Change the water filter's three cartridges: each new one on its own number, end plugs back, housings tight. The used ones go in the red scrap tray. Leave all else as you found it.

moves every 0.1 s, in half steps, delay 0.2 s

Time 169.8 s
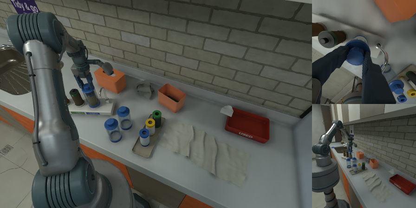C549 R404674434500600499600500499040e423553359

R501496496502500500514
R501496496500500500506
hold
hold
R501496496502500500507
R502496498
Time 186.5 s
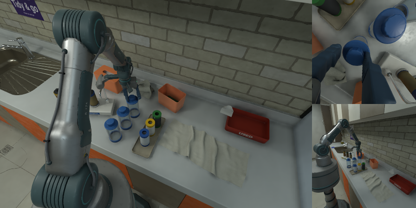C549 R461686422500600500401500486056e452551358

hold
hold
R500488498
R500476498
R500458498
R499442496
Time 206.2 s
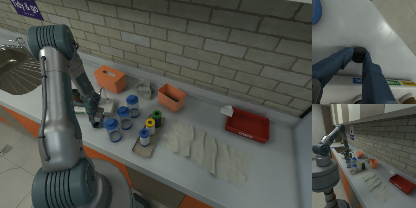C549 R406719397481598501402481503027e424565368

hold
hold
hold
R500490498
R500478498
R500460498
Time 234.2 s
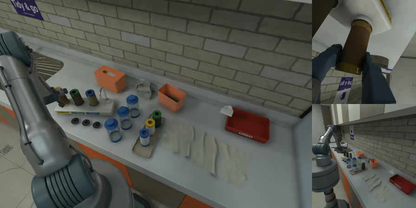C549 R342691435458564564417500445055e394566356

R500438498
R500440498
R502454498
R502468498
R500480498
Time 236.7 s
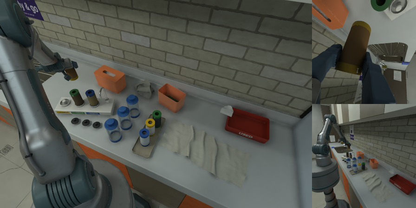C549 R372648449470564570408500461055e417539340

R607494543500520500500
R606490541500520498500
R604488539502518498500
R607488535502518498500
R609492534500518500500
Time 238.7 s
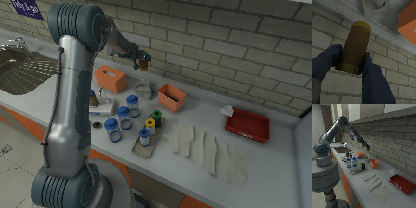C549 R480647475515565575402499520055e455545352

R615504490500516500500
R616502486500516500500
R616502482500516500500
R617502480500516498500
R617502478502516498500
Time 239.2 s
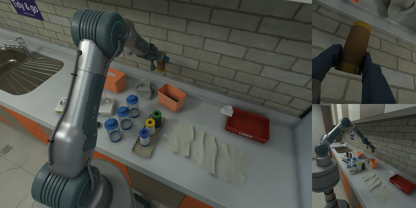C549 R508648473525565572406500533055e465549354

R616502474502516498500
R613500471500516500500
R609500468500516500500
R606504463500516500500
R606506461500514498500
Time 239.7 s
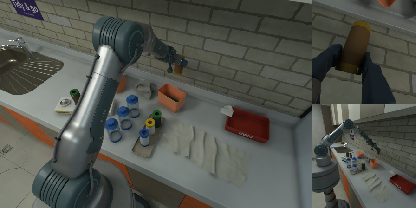C549 R536650469534565568411500545055e477554354

R607506457500514498500
R608508454500516498500
R607508451500516500500
R605510451500514500500
R605508451500514500500
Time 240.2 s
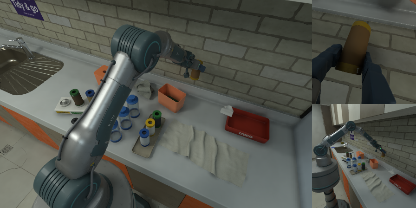C549 R563652459543565563417500556055e488559352

R603510450500514498500
R600508452500514498500
R594508451500514498500
R595506447500514498500
R594508442500514500500
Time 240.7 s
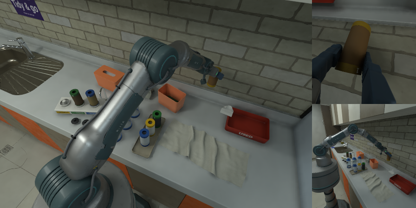C549 R588656448551565557425500566055e499566349

R594510442500514500500
R592514442500514498500
R589516437500514498500
R586516432500514498500
R584516432500514498500
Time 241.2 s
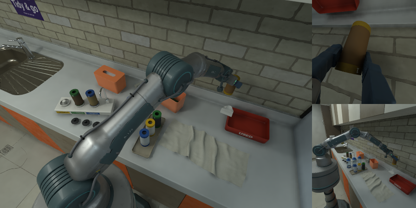C549 R612660435557565551433500575055e510575345

R582520432500512500500
R584518432500512500500
R579518435500512498500
R562532448500512498500
R542550464500508498500
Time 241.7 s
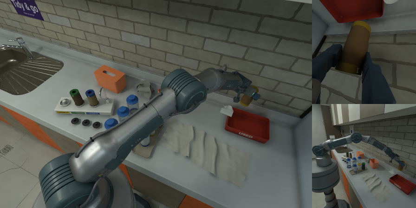C549 R635665418562565544442500581055e520586339

R519558479
R504554493
R495536497
R492524498
R494508499
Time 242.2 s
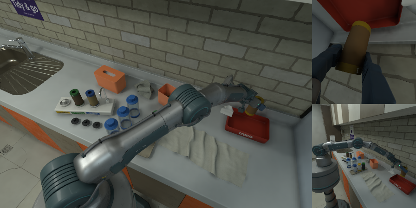C549 R643678412564564541446500584054e526599337

hold
hold
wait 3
R492494498
R490494498
hold
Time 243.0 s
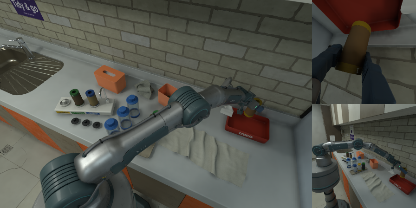C549 R643681412564564541446500584055e527602337

hold
hold
R496504499
R496514499
R498532500
R500544500
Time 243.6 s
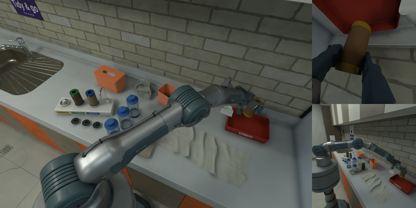C549 R642681412564564541446500584055e526601338

R498556500
R497560497
R495554497
R497542497
R496528499
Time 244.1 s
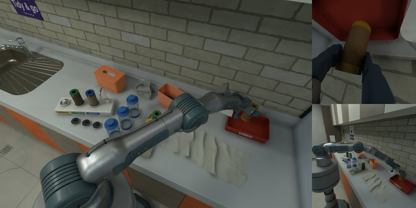C549 R643694412564565541446500584054e528612338

R494522499
R494514499
R494510499
R494504499
hold
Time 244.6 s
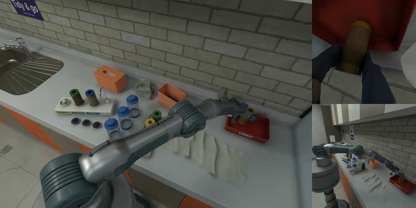C549 R643703413564565541446500584055e528620338

hold
hold
hold
R497496497
R497500497
hold
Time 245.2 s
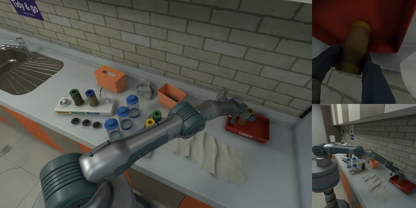C549 R643704413564564541446500584055e528622339

hold
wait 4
R495496497
R495498497
hold
R495498497
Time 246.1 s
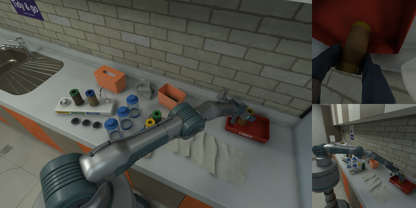C549 R643704413564564541446500584055e528623338

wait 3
R495496497500500500515
hold
R495496497500500500507
R496496499
hold
hold
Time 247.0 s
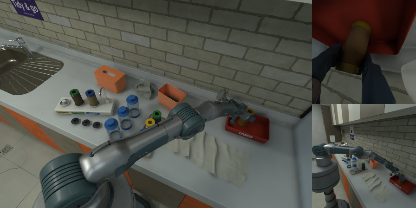C549 R643705413564565541446500584055e528623338

hold
hold
R495496497500500500504
R492494498
R492494500
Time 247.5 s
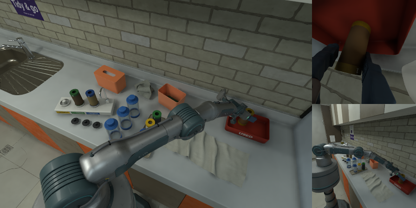C549 R643705413564565541446500584062e528624338

hold
hold
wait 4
R495486497
R494474499
R496456499
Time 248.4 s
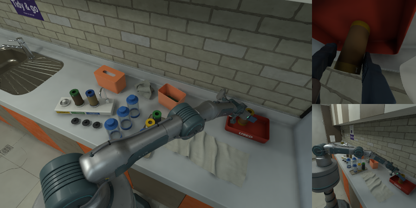C549 R643705413564565541446500584066e527624339

R495444497
R495434497
R495430497
R490430498500500502500
R480432496497500505504
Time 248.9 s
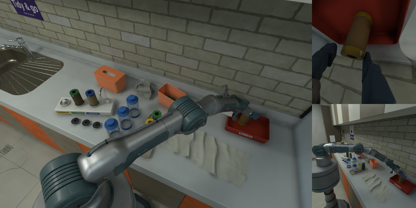C549 R642695413564564541446500584066e527613339

R457436489494498511500
R432440483488496518500
R412446479485496523500
R400452479482496527500
R394466481482494527500
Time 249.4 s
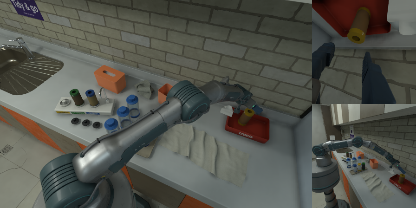C549 R635679411559570539445500583070e524593338

R391474485482494525500
R385486492483492523503
R382490495483492521500
R382494497486490519500
R384492498486490519496
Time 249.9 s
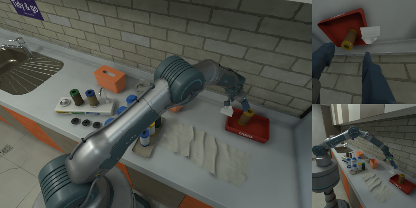C549 R610671407542585531441500581070e514571337

R382494497486488519500
R384492498484488519500
R384494498484488519500
R384494496484488519500
R384496496484488517500
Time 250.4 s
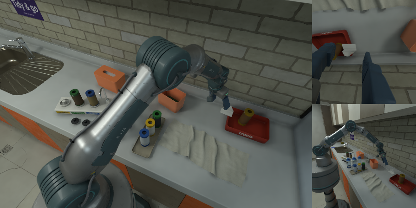C549 R581670407526594523434500575068e504559338

R385496494485486515500
R385498492486486516500
R386500488487486514500
R389502484489486512500
R388506480490486508500
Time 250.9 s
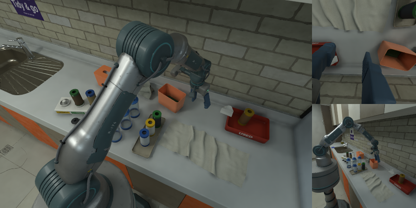C549 R554669406512598513426500567068e493551339

R387508474492486507500
R385508471492486507500
R390510468495486505500
R395514467495486505500
R396516470495486505500
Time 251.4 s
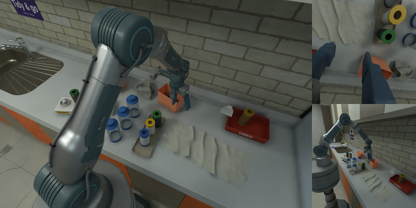C549 R526671400505600506418500558068e481543338

R396514472495486505500
R394514469495486503500
R399516466495486503500
R418534472495490503500
R444552484497494503500
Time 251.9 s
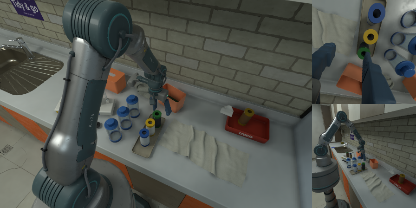C549 R500675393502600502412500547068e470537337

R471562492
R489556496500498502500
R497542495
R499526496
R501512496
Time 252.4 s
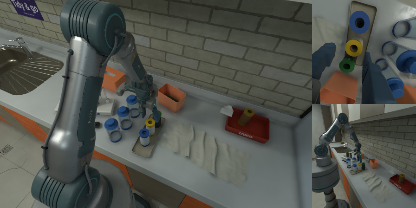C549 R487688389500600500409500543068e468541344

hold
hold
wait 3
R503498497
hold
hold
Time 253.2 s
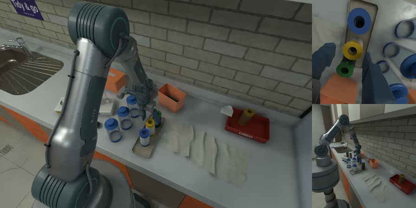C549 R487691389500600500409500542068e469544346

hold
R498508498
R498518498
R501534496
R503544497
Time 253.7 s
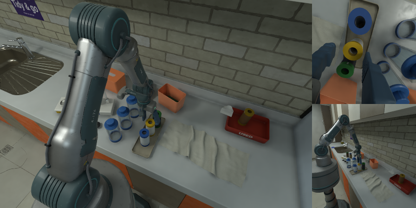C549 R487693389500600500409500542068e469544347

R501550496
R498548498
R497536497
R497526495502500500495
R501510494
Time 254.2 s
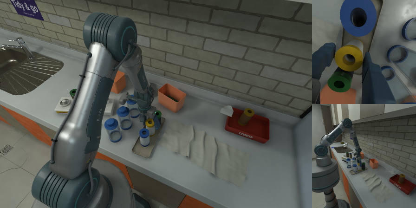C549 R487704389500600500409500542068e472551353

R504502493500500500490
R505496495
R503498497
hold
hold
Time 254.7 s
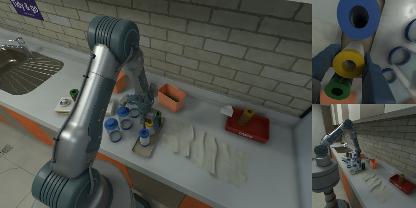C549 R488707388500600500409500542058e473554355

R498498498500500500494
hold
hold
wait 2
R500498498500500500490
hold
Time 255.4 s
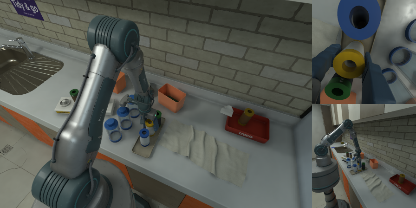C549 R488707388500600500409500542057e474554355

hold
hold
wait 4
R498488498
R498476498
R498458498
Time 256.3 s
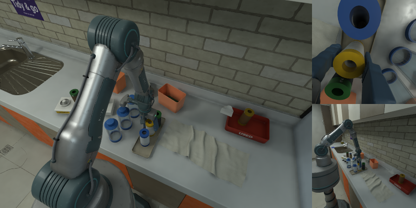C549 R488707388500600500409500542057e474554355

R498442498
R498422498
R497412497
R497406497
R498406498500500500500
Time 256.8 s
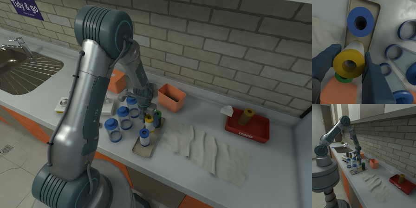C549 R488693388500600500409500542057e470546348

R500408498
R502412498
R502412498
R498410500
R487412503
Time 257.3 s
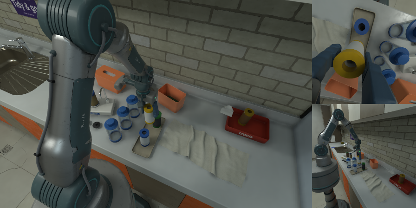C549 R488671388500600501409500542057e464533334

R472416508500498500500
R448432515500494500500
R426452521500492500500
R408476527500490500500
R399490532500488502500
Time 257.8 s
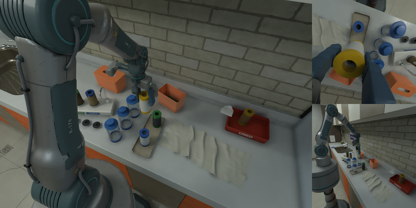C549 R480652390500600500408500540057e457526322

R395498531500488502500
R395498531500488502500
R395498531500488502500
R393496530502488502500
R395498531502490502500
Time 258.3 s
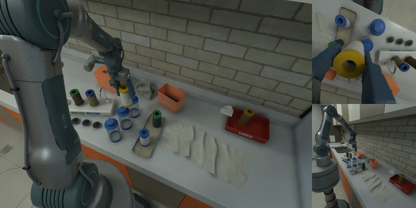C549 R455650398501600500405501531057e447526324

R395498531502490502500
R395498531500488502500
R393496530502488502500
R393496530502488502500
R393496530502490502500
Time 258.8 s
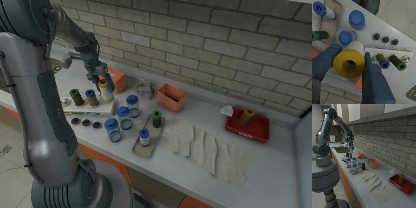C549 R429649407501600499402501521057e438528330

R393500532500490500500
R393502532500490500500
R392502536502490502500
R396500537502492502500
R398502536502492502500
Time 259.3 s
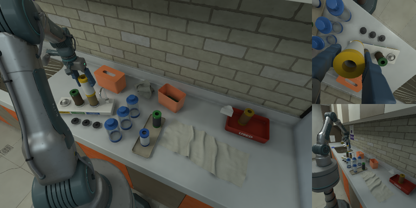C549 R401650415501600499401501513057e426534337

R401504534502492502500
R399504532502490502500
R397502533502490502500
R395502533502492500500
R394502535502492500500
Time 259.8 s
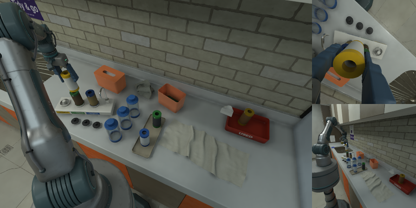C549 R375651425500600500400500505057e413544346

R396504535502490502500
R403508532502490502500
R418528528
R437550519502496500500
R463564510
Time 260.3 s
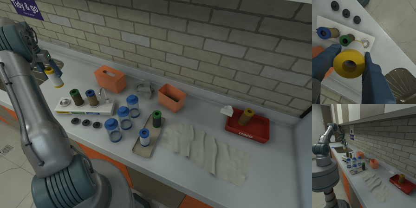C549 R349653434500600500400500497057e399561355

R485568501500498502500
R501566494
R506566493
R501562494502500500500
R499564496
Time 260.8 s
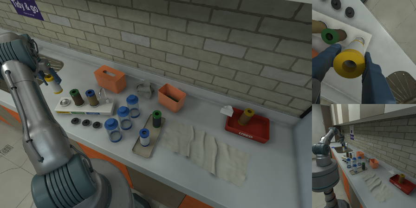C549 R343670436500600499400500496057e392574360

R499560496
R501556496
R501542496
R501528496
R501510496
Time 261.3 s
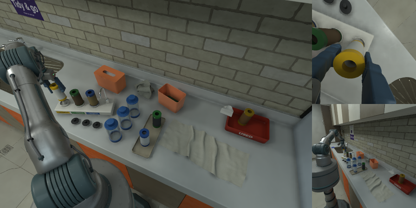C549 R342685436500600500400500496057e390581362

R501502496
hold
hold
R503500497
R503506497
R505510495
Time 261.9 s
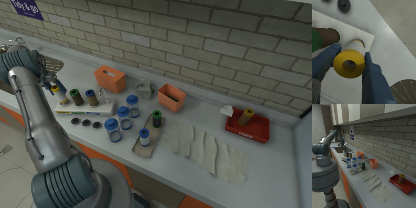C549 R342689436500600500400500496057e390584363

R503512497
R503510497
R502514498
R502510498
R502508498
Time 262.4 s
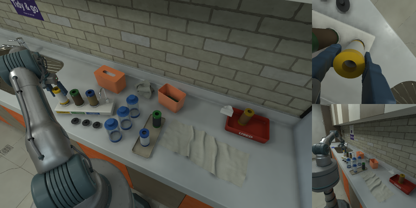C549 R343693436499600500400499496057e390585364

hold
R503500497
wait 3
R503500497
R502504498
R502508498
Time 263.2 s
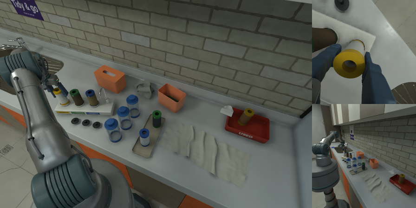C549 R343695436499600500400499496057e390587364

R503508497
R503508497
R503506497
R503504497
R501506496
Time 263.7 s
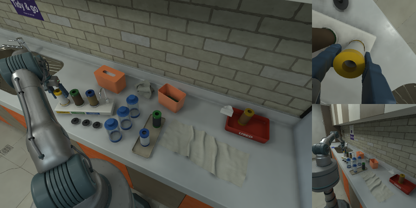C549 R343697436499600500400499496056e389588365

hold
hold
R503504497
R503500497500500500515
hold
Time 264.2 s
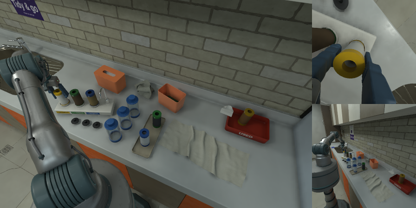C549 R343697436499600500400499496056e389589365

R501498496500500498507
R501496496
R497492495
R497490495
R495492495500500500505
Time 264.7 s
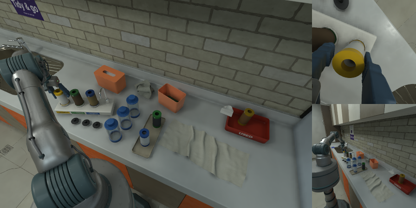C549 R343697436500600500400500496062e389589365

hold
R499496496
hold
hold
hold
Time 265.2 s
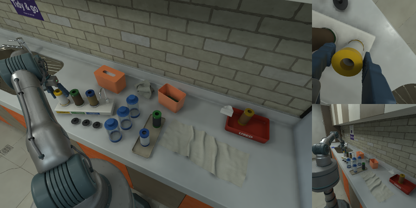C549 R342696436500600500400500496068e389589364

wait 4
R503496497
R503496495
hold
hold
hold
R501488496
R503476497
R503458497
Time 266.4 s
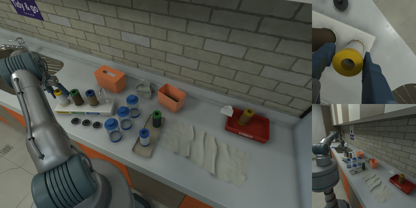C549 R342696436500600500400500496068e389588364

R503448497
R501434496
R503428497502498500500
R513436495508490502500
R526454491512480501500
